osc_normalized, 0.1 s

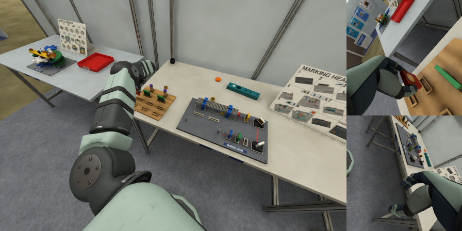R 322 -484 183, 0 0 -100, 57 82 0, 51, tips 12 8 104, 20 71 105, 5 71 105, -8 34 56. L 455 662 92, 1 0 -100, 22 -97 0, 19, tips 13 -17 104, 13 -60 105, 5 -37 55, -8 -34 49. Base. Head 40 52. Camera 112 49 653, 47 40 -79, 64 -76 0

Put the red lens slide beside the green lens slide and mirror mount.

[0.000, 0.000, 0.000, 0.000, 0.000, 0.000, -0.27, 0.000, 0.000, 0.000, 0.000, 0.000, 0.000, 0.000, 0.000, 0.000, 0.000, 0.000, 0.000, -0.007, -0.001, 0.053, 0.000, 0.000, 0.000, 0.89, 0.000, 0.000, 0.000, 0.000, 0.000, 0.000, 0.000, 0.000, 0.000, 0.000, 0.000, 0.000, 0.000, 0.000, 0.000, 0.000, 0.000]
